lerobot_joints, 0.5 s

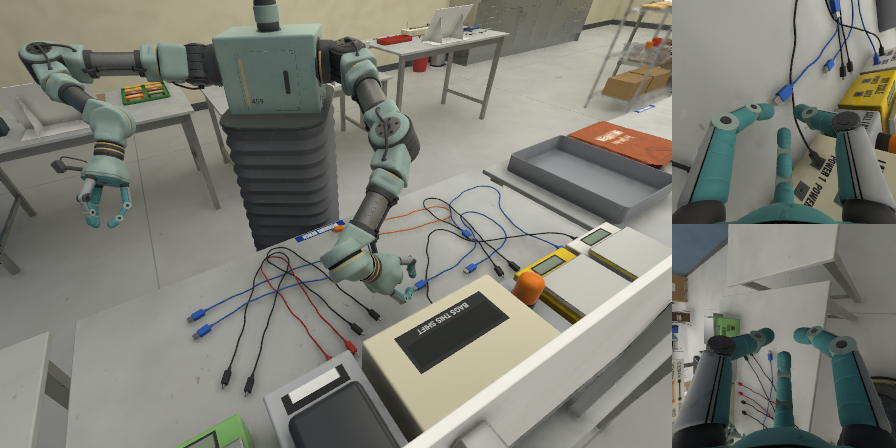R joints -64 110 45 135 47 -67 -73, 502 -335 223, 74 0 -67, -67 0 -74, 27, tips 0 -21 146, 19 11 147, -18 11 147. L joints 79 23 -114 53 128 -128 24, 514 370 61, -41 58 -71, -41 57 71, 27, tips 0 21 146, 19 -11 147, -19 -11 147. Torso joints 436. Base. Camera 1042 270 670, -77 -9 -63, -8 100 -4
{"right_j1.pos": -64.1, "right_j2.pos": 110.1, "right_j3.pos": 44.9, "right_j4.pos": 135.3, "right_j5.pos": 47.1, "right_j6.pos": -66.9, "right_j7.pos": -73.1, "right_grip.pos": 19, "right_thumb_x.pos": 0.0, "right_thumb_y.pos": -21.4, "right_thumb_z.pos": 146.3, "right_index_x.pos": 18.6, "right_index_y.pos": 10.8, "right_index_z.pos": 146.8, "right_middle_x.pos": -18.4, "right_middle_y.pos": 10.9, "right_middle_z.pos": 146.8, "left_j1.pos": 78.7, "left_j2.pos": 22.6, "left_j3.pos": -114.3, "left_j4.pos": 52.6, "left_j5.pos": 127.7, "left_j6.pos": -128.3, "left_j7.pos": 24.3, "left_grip.pos": 19, "left_thumb_x.pos": 0.0, "left_thumb_y.pos": 21.1, "left_thumb_z.pos": 146.2, "left_index_x.pos": 18.6, "left_index_y.pos": -10.9, "left_index_z.pos": 146.6, "left_middle_x.pos": -18.8, "left_middle_y.pos": -10.7, "left_middle_z.pos": 146.6, "t1.pos": 436.4, "forward.pos": 0.0, "left.pos": 0.0, "turn_left.pos": 0.0}

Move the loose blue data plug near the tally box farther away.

{"right_j1.pos": -64.1, "right_j2.pos": 110.1, "right_j3.pos": 45.0, "right_j4.pos": 135.3, "right_j5.pos": 47.2, "right_j6.pos": -66.9, "right_j7.pos": -73.1, "right_grip.pos": 19, "right_thumb_x.pos": 0.0, "right_thumb_y.pos": -21.4, "right_thumb_z.pos": 146.3, "right_index_x.pos": 18.6, "right_index_y.pos": 10.8, "right_index_z.pos": 146.8, "right_middle_x.pos": -18.4, "right_middle_y.pos": 10.9, "right_middle_z.pos": 146.8, "left_j1.pos": 78.2, "left_j2.pos": 26.1, "left_j3.pos": -114.4, "left_j4.pos": 57.2, "left_j5.pos": 125.4, "left_j6.pos": -126.6, "left_j7.pos": 24.5, "left_grip.pos": 19, "left_thumb_x.pos": 0.0, "left_thumb_y.pos": 20.7, "left_thumb_z.pos": 146.4, "left_index_x.pos": 18.4, "left_index_y.pos": -11.3, "left_index_z.pos": 146.2, "left_middle_x.pos": -18.6, "left_middle_y.pos": -10.5, "left_middle_z.pos": 146.5, "t1.pos": 436.4, "forward.pos": 0.0, "left.pos": -0.1, "turn_left.pos": 0.0}
